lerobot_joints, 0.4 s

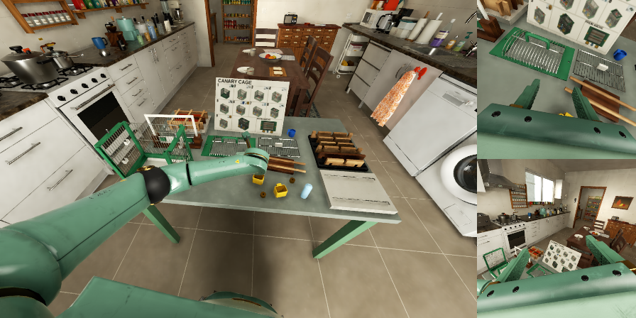R joints 94 56 -32 121 -126 75 -7, 467 -188 681, 81 59 -7, 58 -75 32, 110. L joints 61 10 -77 76 34 -92 -69, 625 56 121, 75 16 -64, 22 -98 1, 63. Torso joints 358. Base. Head 10 47. Camera 138 15 614, 68 12 -73, 17 -98 0
{"right_j1.pos": 94.1, "right_j2.pos": 56.0, "right_j3.pos": -32.2, "right_j4.pos": 121.2, "right_j5.pos": -125.5, "right_j6.pos": 75.1, "right_j7.pos": -6.8, "right_grip.pos": 100, "left_j1.pos": 61.4, "left_j2.pos": 9.8, "left_j3.pos": -77.3, "left_j4.pos": 76.2, "left_j5.pos": 33.5, "left_j6.pos": -92.3, "left_j7.pos": -69.0, "left_grip.pos": 58, "t1.pos": 357.7, "forward.pos": 0.0, "left.pos": 0.0, "turn_left.pos": 0.0, "pan.pos": 10.1, "tilt.pos": 46.7}

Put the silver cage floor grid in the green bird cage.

{"right_j1.pos": 94.1, "right_j2.pos": 56.1, "right_j3.pos": -32.2, "right_j4.pos": 121.2, "right_j5.pos": -125.5, "right_j6.pos": 75.1, "right_j7.pos": -6.8, "right_grip.pos": 100, "left_j1.pos": 61.4, "left_j2.pos": 9.8, "left_j3.pos": -77.3, "left_j4.pos": 76.2, "left_j5.pos": 33.5, "left_j6.pos": -92.3, "left_j7.pos": -69.0, "left_grip.pos": 58, "t1.pos": 357.7, "forward.pos": 48.1, "left.pos": -10.3, "turn_left.pos": -1.8, "pan.pos": 10.1, "tilt.pos": 46.7}
